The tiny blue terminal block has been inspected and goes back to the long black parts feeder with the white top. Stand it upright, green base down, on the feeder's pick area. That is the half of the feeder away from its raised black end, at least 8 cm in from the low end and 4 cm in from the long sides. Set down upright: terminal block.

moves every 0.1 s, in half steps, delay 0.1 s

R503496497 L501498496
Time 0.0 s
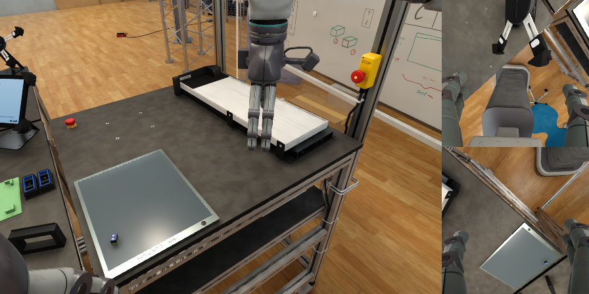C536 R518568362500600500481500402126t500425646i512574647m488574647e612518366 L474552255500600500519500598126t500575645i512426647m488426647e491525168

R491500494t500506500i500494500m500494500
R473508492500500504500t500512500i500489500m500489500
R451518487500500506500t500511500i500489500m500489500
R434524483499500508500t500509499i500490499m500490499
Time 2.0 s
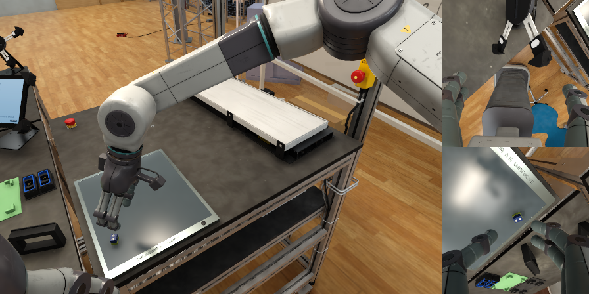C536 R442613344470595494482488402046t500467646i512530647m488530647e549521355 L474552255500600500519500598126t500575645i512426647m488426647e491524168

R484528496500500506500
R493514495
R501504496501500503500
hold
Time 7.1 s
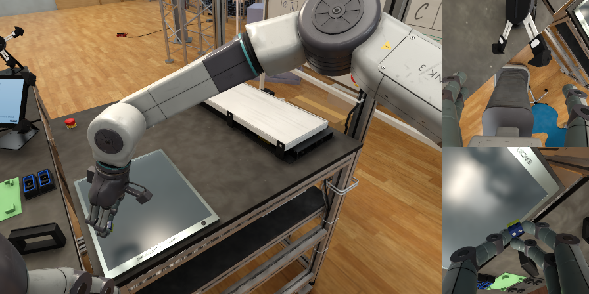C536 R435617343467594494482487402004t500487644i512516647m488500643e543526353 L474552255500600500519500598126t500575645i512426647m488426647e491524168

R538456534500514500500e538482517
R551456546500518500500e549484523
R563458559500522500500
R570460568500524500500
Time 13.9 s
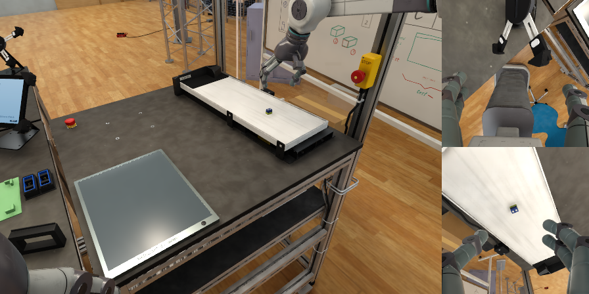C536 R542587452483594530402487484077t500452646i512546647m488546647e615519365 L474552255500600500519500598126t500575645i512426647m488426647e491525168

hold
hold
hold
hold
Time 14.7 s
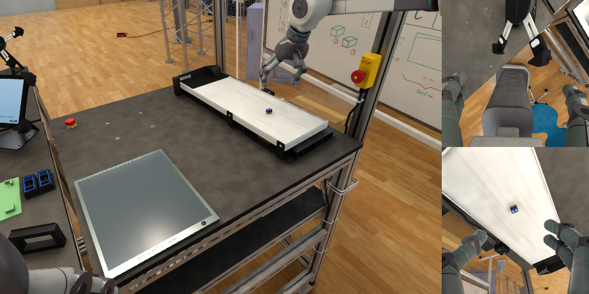C536 R542587452483594529402487484078t500452645i512547647m488547647e616519365 L474552255500600500519500598126t500575645i512426647m488426647e491525168

done
